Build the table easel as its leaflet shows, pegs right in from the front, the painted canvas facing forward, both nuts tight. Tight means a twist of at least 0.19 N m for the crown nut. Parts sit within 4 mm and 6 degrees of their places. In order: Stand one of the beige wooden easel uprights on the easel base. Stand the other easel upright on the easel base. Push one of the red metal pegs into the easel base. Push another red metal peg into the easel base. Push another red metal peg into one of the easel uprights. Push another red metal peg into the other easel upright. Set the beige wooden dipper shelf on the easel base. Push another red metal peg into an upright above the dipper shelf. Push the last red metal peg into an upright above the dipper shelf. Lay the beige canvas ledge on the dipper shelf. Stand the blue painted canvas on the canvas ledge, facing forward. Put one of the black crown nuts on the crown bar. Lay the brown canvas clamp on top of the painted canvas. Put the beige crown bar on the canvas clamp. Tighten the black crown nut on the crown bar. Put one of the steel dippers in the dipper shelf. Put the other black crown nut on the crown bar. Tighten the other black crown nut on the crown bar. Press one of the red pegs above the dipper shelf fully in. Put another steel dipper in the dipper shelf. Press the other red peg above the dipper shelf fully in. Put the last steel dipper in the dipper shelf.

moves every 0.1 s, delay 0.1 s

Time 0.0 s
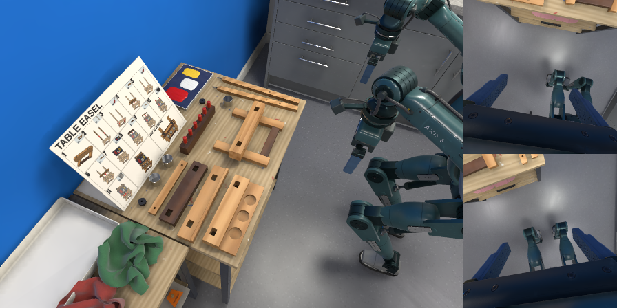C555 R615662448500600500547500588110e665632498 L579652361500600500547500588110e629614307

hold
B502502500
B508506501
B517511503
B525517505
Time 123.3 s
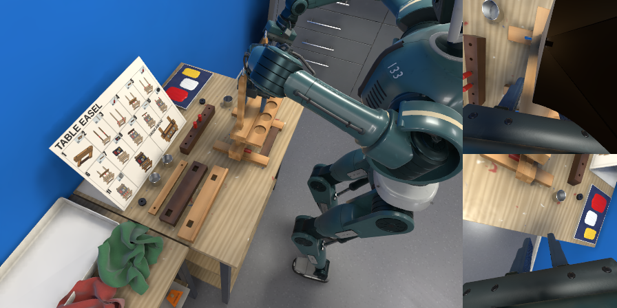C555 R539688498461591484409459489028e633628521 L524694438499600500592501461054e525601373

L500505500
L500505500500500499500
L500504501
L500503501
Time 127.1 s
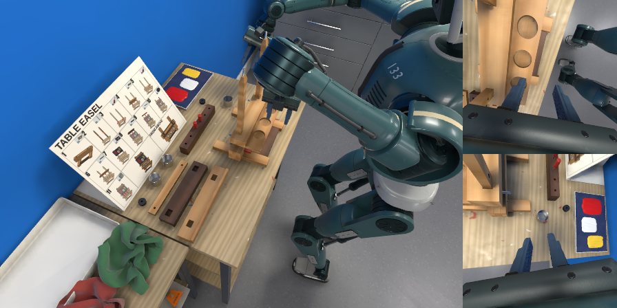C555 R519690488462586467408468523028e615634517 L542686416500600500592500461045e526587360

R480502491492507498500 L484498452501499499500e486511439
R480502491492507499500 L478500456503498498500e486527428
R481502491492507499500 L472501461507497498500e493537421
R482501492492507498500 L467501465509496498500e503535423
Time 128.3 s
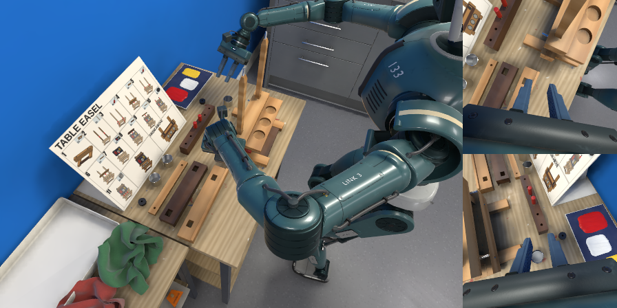C555 R495693471457577452416487553028e594641504 L498687385505590543598503481028e527612298

R486504479496503500500 L466498525512495498500e490510517
R486504479496504500500e487502489 L474496529510496498500e489509520
R486505479496504499500 L480496530508496499500
R486504478496504499500 L483494532507496499500
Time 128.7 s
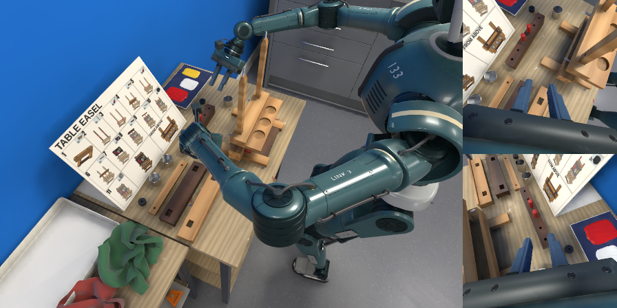C555 R488695461455574449420491559028e587643497 L483686398505581559599502489028e521618307

R486505478496504499500 L484494533507497499500
R485504479496503499500 L484493534507497499500
R486505479496503499500 L485494534507497499500
R486506480496503499500 L485494533507497499500e493506526
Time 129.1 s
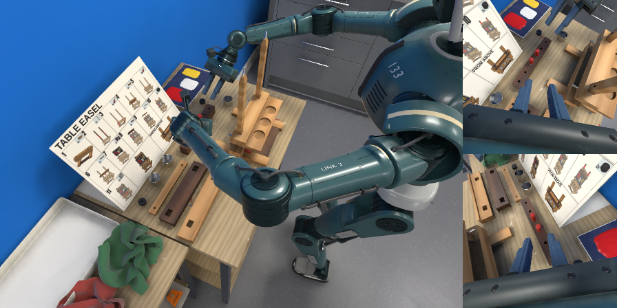C555 R483697452454572447422496563028e582645492 L477684410504575566600501493028e518621315

R487507482496503500500 L487494529506497499500
R489508486497502500500 L490495521504498499500
R492510490499502500500 L495497513503499500500
R494511493 L498498506502499500500
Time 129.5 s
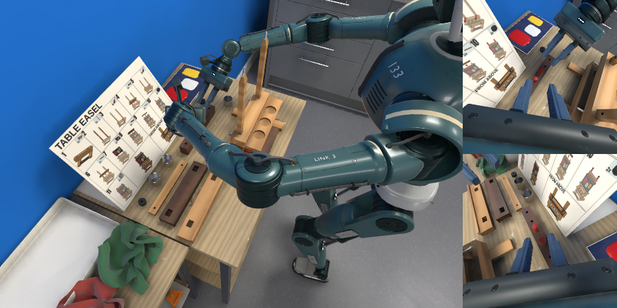C555 R478700445453569446425500566028e578647484 L472681421503570571600500496028e516624325

R497512495
R498509497500500500500 L500500500
R499506498
hold
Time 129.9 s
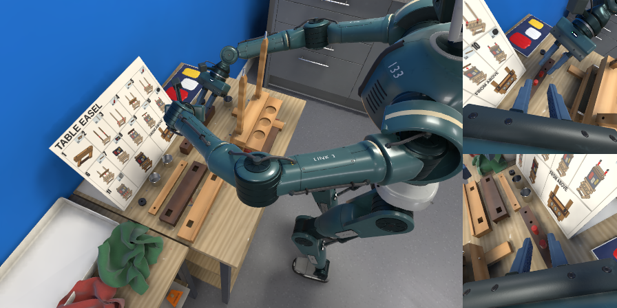C555 R476705443452569446425500566028e576650479 L472681422502569572600500497028e516624325

hold
hold
R499503500
R498507499
R498512498
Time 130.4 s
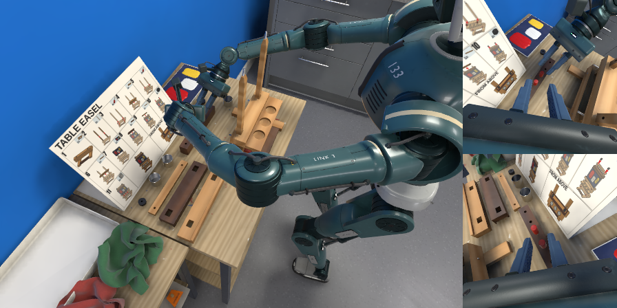C555 R476705443452569446425500566028e575650478 L472681422502569572600500497028e516624325

R498515497
R498516497
R498514497
R498510498
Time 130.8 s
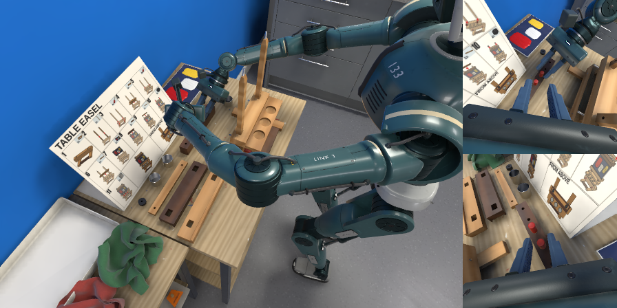C555 R475711442452569446425500566028e574652473 L472681422502569572600500497028e516624325

R499506499
R500503500
R500501500
hold
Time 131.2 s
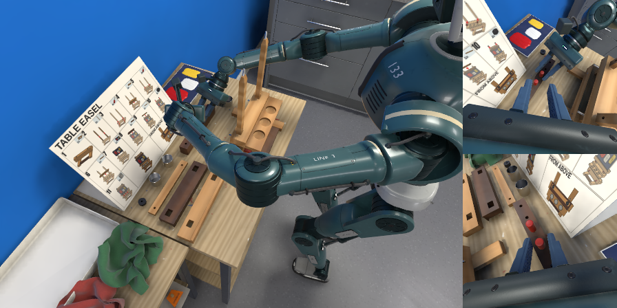C555 R475714442452569446425500566028e573653469 L472681422502569572600500497028e516624325

R500500500500500500472
hold
R500500500
hold
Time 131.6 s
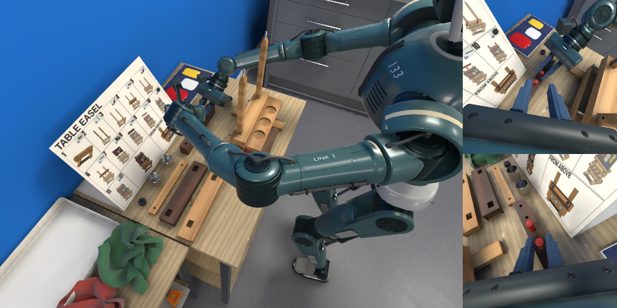C555 R475714442452569446425500566016e572653469 L472681422502569572600500497028e516624325

hold
hold
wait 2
R500496500
R500491500
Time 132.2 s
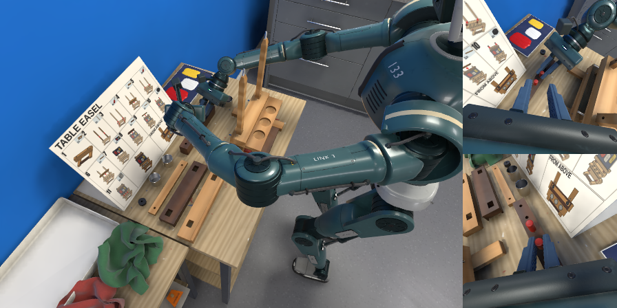C555 R475714442452569446425500566012e573653470 L472681422502569572600500497028e516624325

R500484501
R500478501e503490519
R502474504
R505473510501499500500
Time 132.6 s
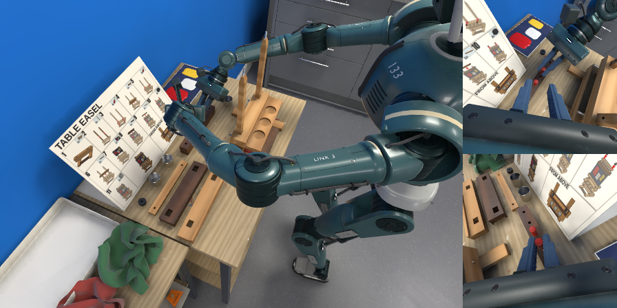C555 R475707442452569446425500566012e574650475 L472681422502569572600500497028e516625325

R511475521503497501500
R517479530504496501500
R522483539505495501500
R523484543506494501500e521487531
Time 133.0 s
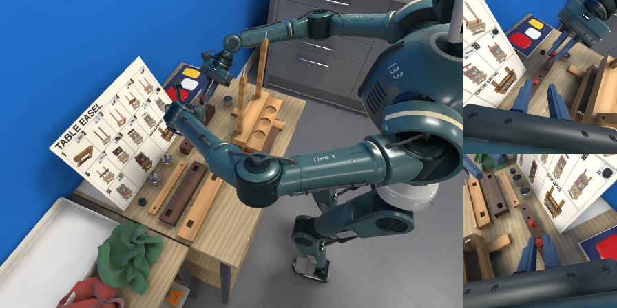C555 R481697452453571448423495563013e579646487 L472681422502569572600500497028e516625325

R524485543507494501500e521486529
R525487540507494501500e522488526
R525488536508493502500e523489523
R526490530509492502500
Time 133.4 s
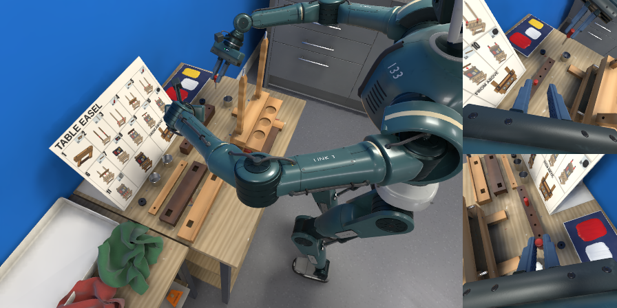C555 R491690471456576452418487555013e588640500 L472681422502569572600500497028e516625325

R528493521511490502500
R528496513513489502500
R528497510514489503500
R529497509514488503500
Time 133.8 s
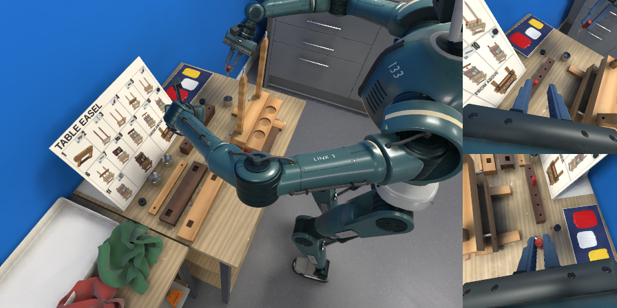C555 R503687479460582460411476539013e598636508 L472681422502569572600500497028e516624325

R529497510513488503500
R528496510513488503500
R528496509514489502500
R528497509514489502500
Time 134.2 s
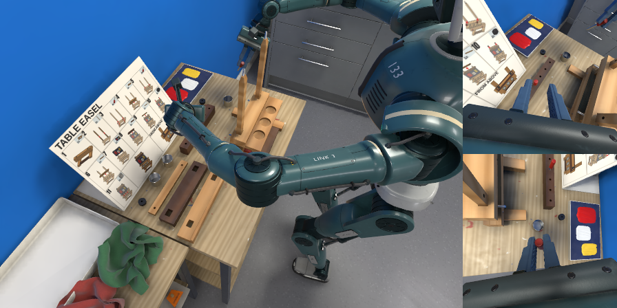C555 R516686483462587470408465516013e609633514 L472681422502569572600500497028e516624325

R528497508513488503500e523489509
R527497507513488503500
R525498502514489503500
R523499497514489503500
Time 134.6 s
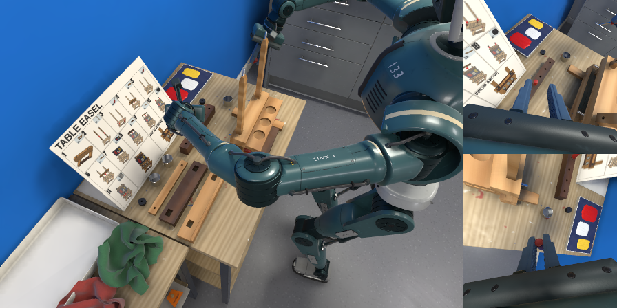C555 R528685487462591482409460493013e619628518 L472681422502569572600500497028e516624325

R520500491513489503500 L500503501
R517500487513488502500 L500506503
R516499485514488502500 L501511506
R516499485514489503500 L501515509
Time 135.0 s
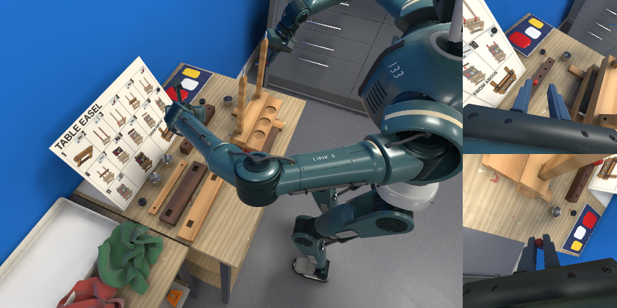C555 R536685482460591494414460468013e625627520 L472683423502569572600500497028e516625326

R517499484514489503500 L500519511
R516500484514489503500 L500521512
R515499484513489503500 L500522511
R515500484513488502500 L501522510
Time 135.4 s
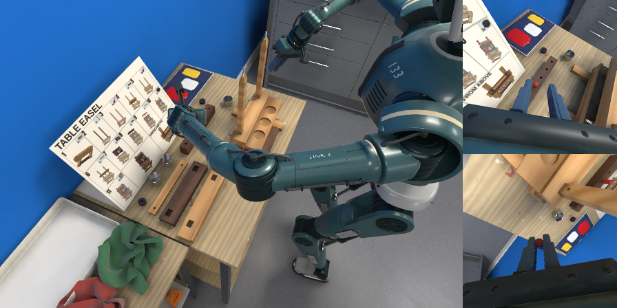C555 R544684475454589508424466444013e625627520 L472693428502569572600500497028e516632333

R515500483514488502500 L500521510
R514501482514489503500e488501498 L499519510e501509516
R509503479513489503500 L499517509
R504504476513488503500 L499515507
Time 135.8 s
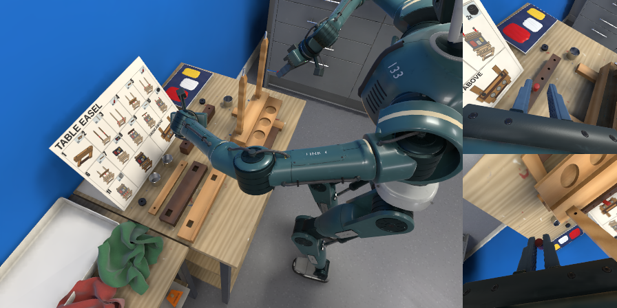C555 R549684468449585516435475428013e622627519 L472700432502569572600500497028e516636338

R501505472514488503500 L500514505
R499506471514489503500 L500514504
R497507471513489503500 L500513503
R497508472513489503500 L501513503
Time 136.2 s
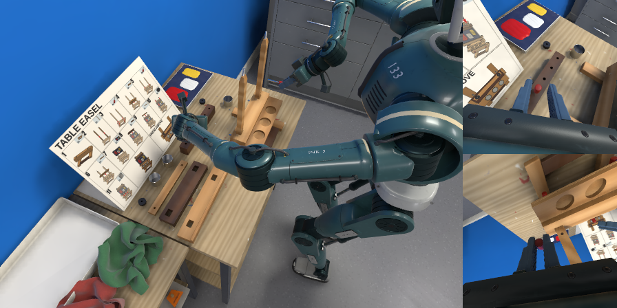C555 R550687456442578524450489414013e608631514 L472706434502569572600500497028e518640342

R497510477511491502500 L500513503
R496512483508494502500 L500512503
R495512491504496501500 L500510503
R495509498 L500507502
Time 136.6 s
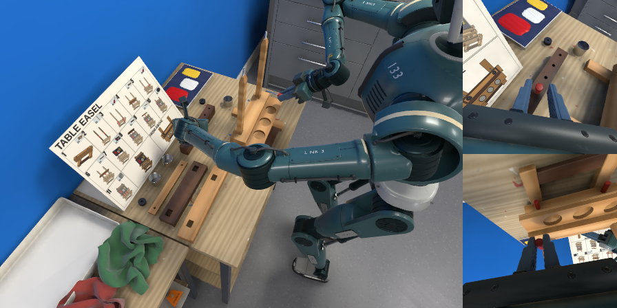C555 R548691447437572527461500408013e595637506 L472712435502569572600500497028e519644346

R496505501 L501506502
R497503502 L500504501
hold
hold
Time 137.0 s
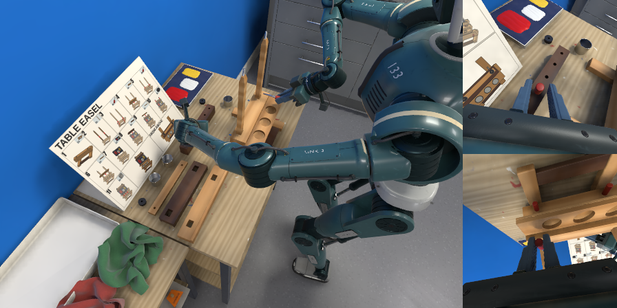C555 R546693448436572527462501408013e594638505 L472714436502569572600500497028e520646348

hold
L500500500500500500472
hold
hold
hold
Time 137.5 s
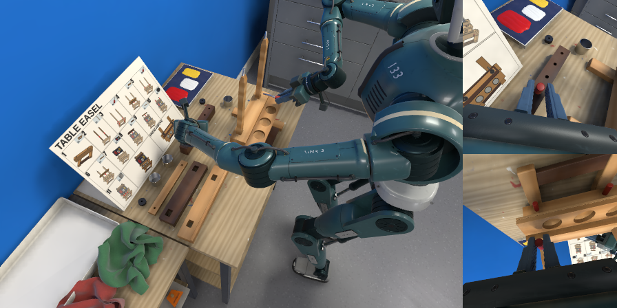C555 R546693448436572527462501408013e594638505 L472714436502569572600500497016e520646348

hold
hold
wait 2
L500496500
L500491500
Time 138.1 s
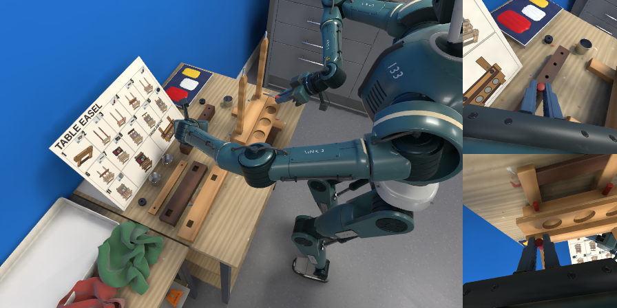C555 R546693448436572527462501408013e594638505 L472714436502569572600500497013e520646348

L500484500
L501478499
L500474495499501501500e493479487
L498473489498502502500e493476485
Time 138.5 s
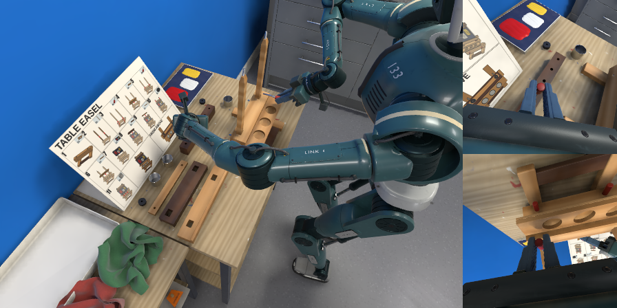C555 R546693448436572527462501408013e594638505 L472706436502569572600500497013e518642344

R500500500 L494474477498504503500e494478478
L490477465497506504500
L487479457496507506500
L488480455495508508500
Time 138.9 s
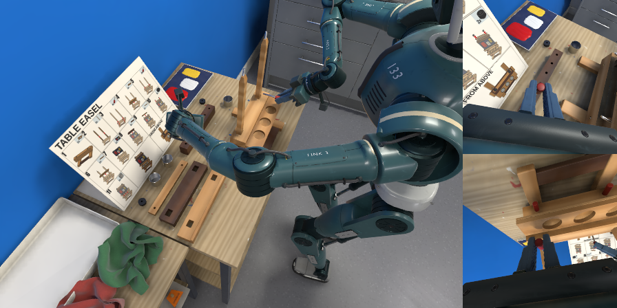C555 R546693448436572527462501408013e594638505 L469695424502572569599506491013e516633335

L493482459494508508500
L499486467494509509500e503483475
Re498497499 L507492475493511510500e503482479
L514495480493511511500
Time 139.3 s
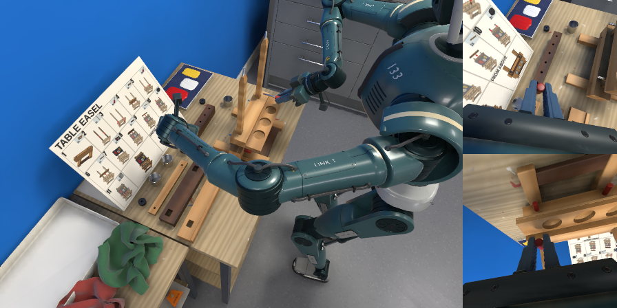C555 R546693448436572527462501408013e594637505 L468688407500579561595519474013e517624320

L517496483492511511500
L519497484492512512500
L519497485492512512500
L519497485492512511500
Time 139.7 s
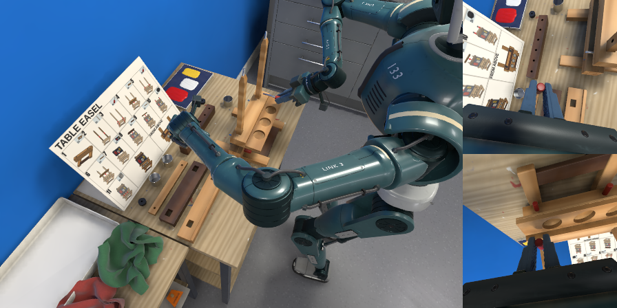C555 R546693448436572527462501408013e594637505 L475687400496585553585530458013e519620314

L519497484492512511500e507484485
L519497484493512512500
L518497485493512512500
L518498485492511511500
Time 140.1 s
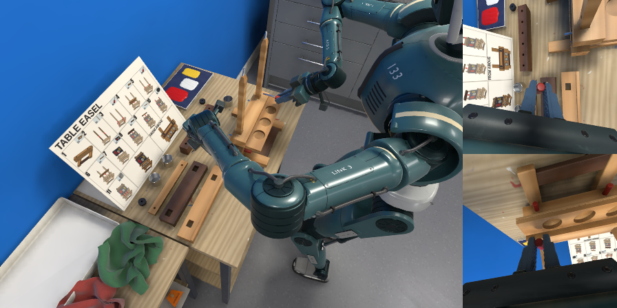C555 R546693448436572527462501408013e594637505 L483685394489589545570539440013e522613307

L519498487492511511500
L520498491492512512500
L521499495492512512500
L522500498492512512500
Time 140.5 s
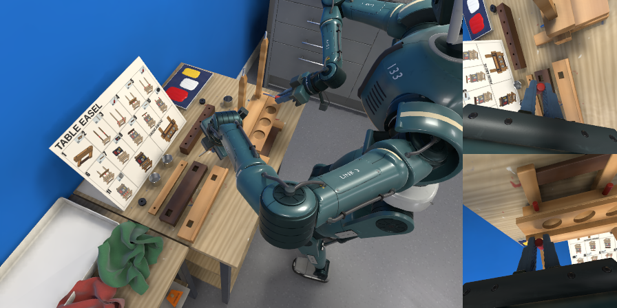C555 R546693448436572527462501408013e594637505 L492684389480591536551542424013e525610302

L523500499492512512500e500491502
L523500499492511511500
L523499500492511511500
L524500500492512512500
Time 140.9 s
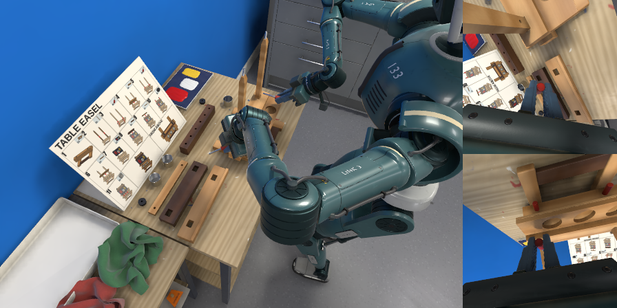C555 R546693448436572527462501408013e594637505 L503684388468590529527538411013e525607303

L523499500492512512500
L523499500493512511500e496502508
L523500501493512511500e495507510
L522502503492511512500e491507516
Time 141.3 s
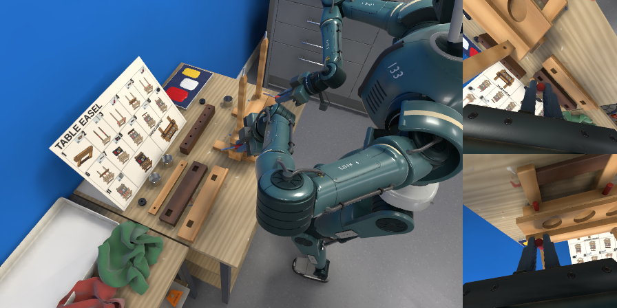C555 R546693448436572527462501408013e594637505 L512684388459587526506532405013e524606305

L521502508492511512500e488503528
L521503514492512512500e486501538
L521504518493512512500e487502547
L520505521493512512500
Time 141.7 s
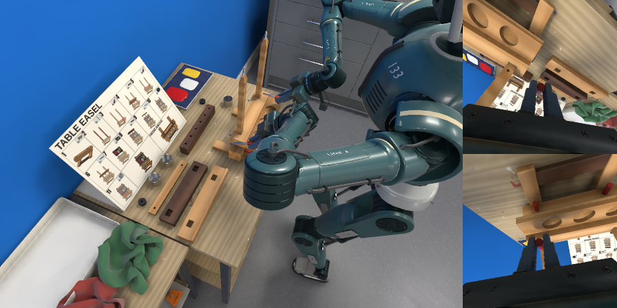C555 R546693448436572527462501408013e594637505 L522685394446581525482518403013e517608322

L520506522493511511500
L518507522493511511500
L515509518494509510500
L511511513495507507500
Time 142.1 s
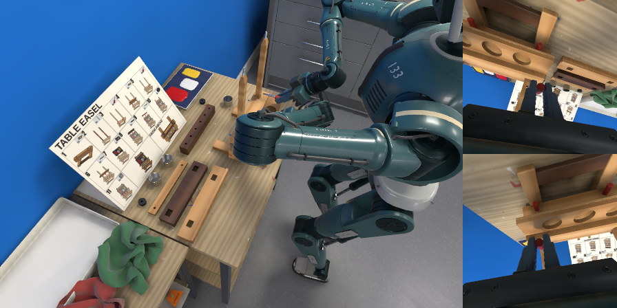C555 R546693448436572527461501408013e593637505 L529688402438574526466505406013e515611339

L504511509497504504500
L498510505
L495506503
L496503502
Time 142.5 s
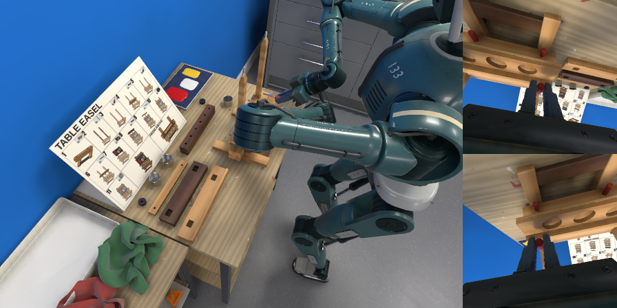C555 R546693448436572527462501408013e594637505 L530692405436572526462500408013e516615349

hold
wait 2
L499500500
R499500500500500499500 L498500501500500501500
R498500500499500498500 L497500501
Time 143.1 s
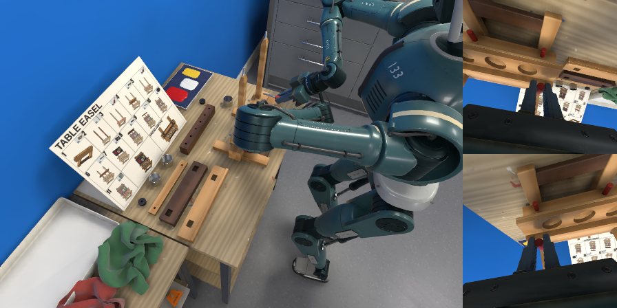C555 R546693448436572527462501408013e593637505 L529693406436572526462500408013e516615349

R497500501 L497500501
R497500502 L496499501
R497500501 L496499501
R497500501 L497500502
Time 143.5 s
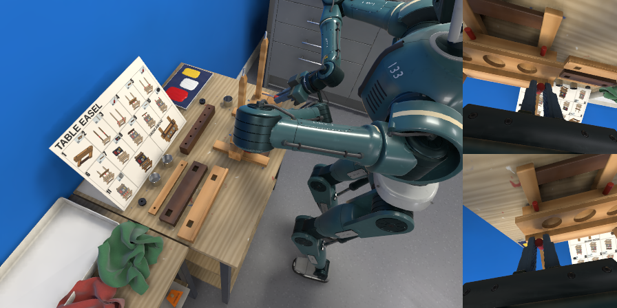C555 R545693448438574526462500408013e594636505 L528693406435572526462499408013e515615349

R498500500 L498500502
R498500501 L498500502
R498500501 L498500501
R498500501 L498500501
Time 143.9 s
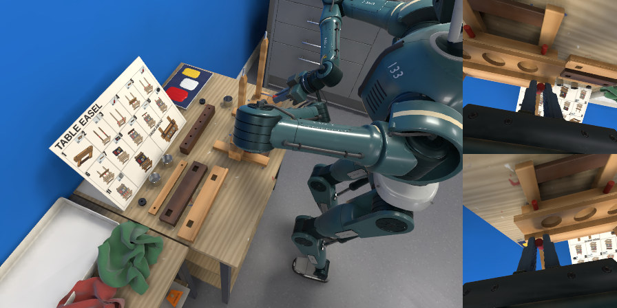C555 R544693448438574526462501408013e594636506 L527693407435572526462499408013e515614348

R498500501 L498500501
R498500501 L498500501
R498500501 L498500501
R497500501 L498500501
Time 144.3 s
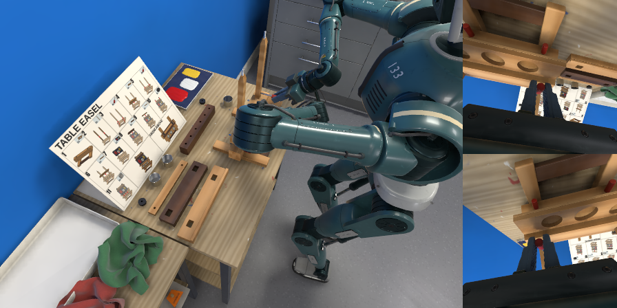C555 R543693449438574526462501408013e594636506 L526693407435572526462499408013e515614348

L498500501
R498500500 L498500501
L498500501
R499500500
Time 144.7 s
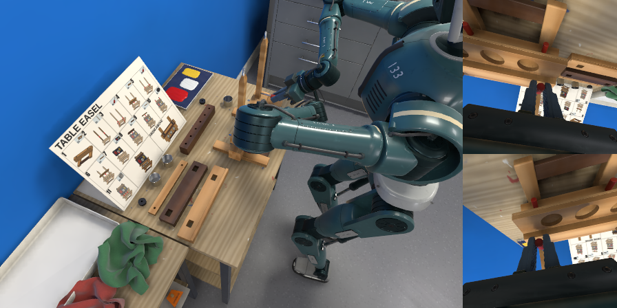C555 R542693449438574526461500408013e594635506 L525693408435572526462499408013e515614348

hold
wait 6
R499500501 L499500500
L498500500
R498500501 L497500500
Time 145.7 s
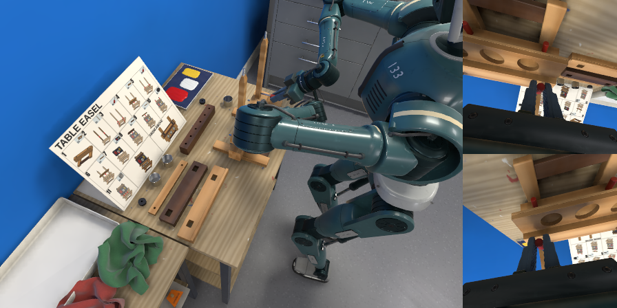C555 R542693449438574526462500408013e594635506 L525693408435572526462499408013e515614347

R496500502 L497500501
R495500502 L496500502
R496500502 L495500502
R496500502 L495500502
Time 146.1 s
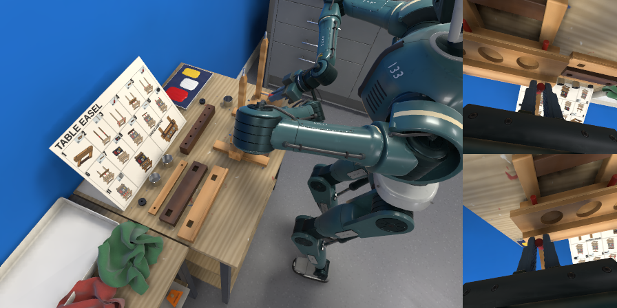C555 R540693450438574526462500408013e594635506 L523693409435572526462499408013e515613347

R496499502 L496500502
R496499502 L497500502
R495500502 L496500502
R495500502 L496500502
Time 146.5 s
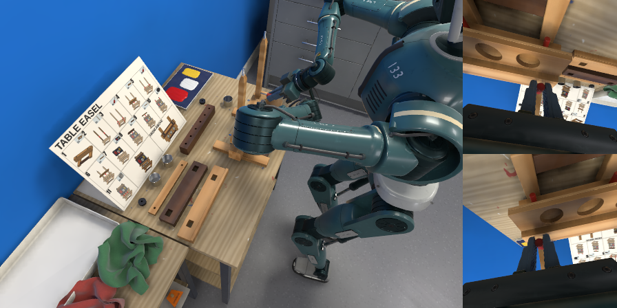C555 R539693451438574526462501408013e594634506 L522693409435572526462499408013e515613347

R496499501 L496500501
R496499502 L496500501
R495499502 L495500502
R495499503 L495500502
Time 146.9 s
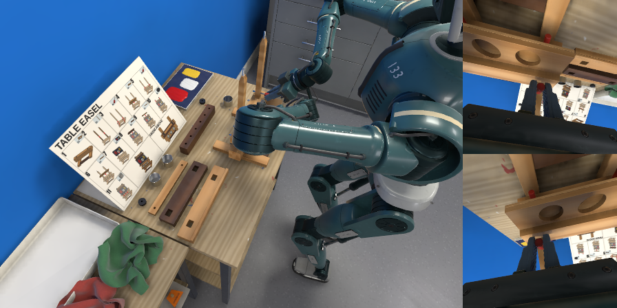C555 R537693451438574526462500408013e594634506 L520693410435572526462499408013e515613346

R495499502 L496500501
R495499502 L496500501
R495499502 L496500502
R495499502 L496500502
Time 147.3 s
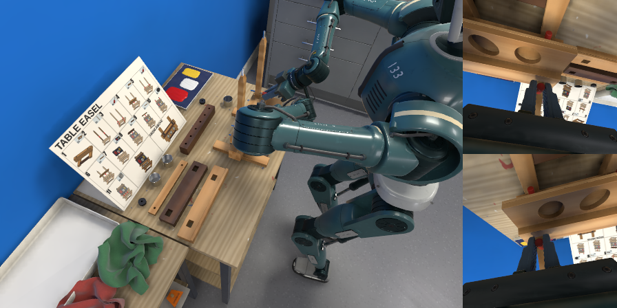C555 R535693452438574526462500408013e594634506 L518693411435572526462499408013e515612346

R496499501 L497500502
R497499501 L498500501
R498500500 L499500501
R498500500 L499500501
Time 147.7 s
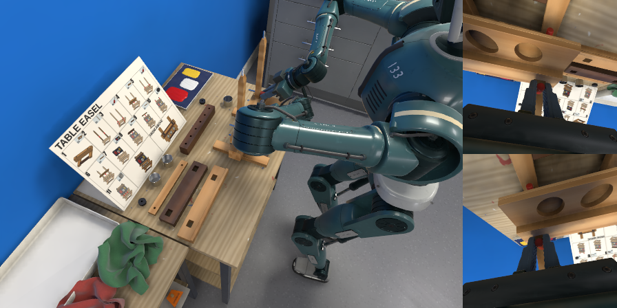C555 R533693453438574526462501408013e594633506 L517693411435572526462499408013e515612346

hold
hold
hold
hold
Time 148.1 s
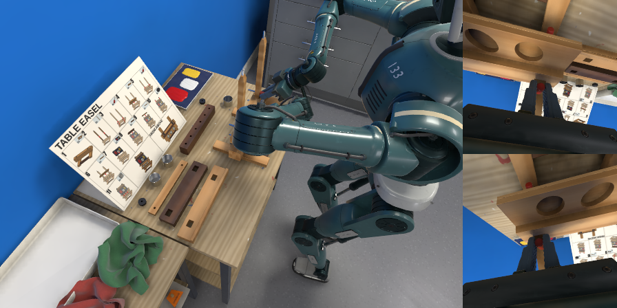C555 R533694453438574526461501408013e594634506 L516693412435572526462499408013e515612346

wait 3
R500500500 L499500500
R501501500500500500515 L499500500500500500515
hold
hold
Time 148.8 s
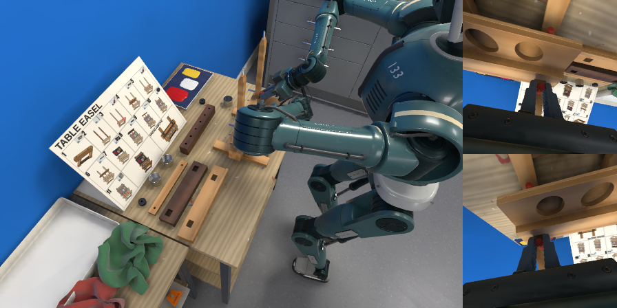C555 R533694453438574526461500408021e594634506 L516693412435572526462499408020e515612346

hold
hold
hold
R504497499 L503497499
R507494498 L506494497501500500503
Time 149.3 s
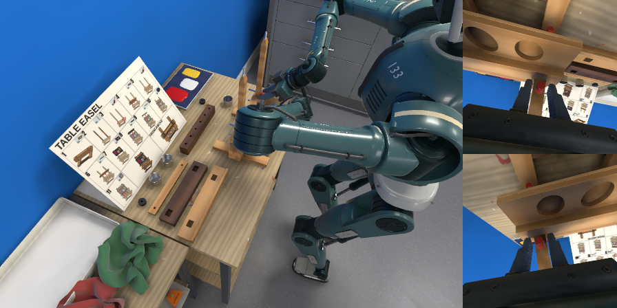C555 R533694453438574526461501408028e594634506 L516693412435572526462499408028e515612346

R511490499 L509490493501499500500
R515488503 L511488490500498499504
R517490513 L508489485501494497500e501491491
R517493525 L502492480502490495504e500492483
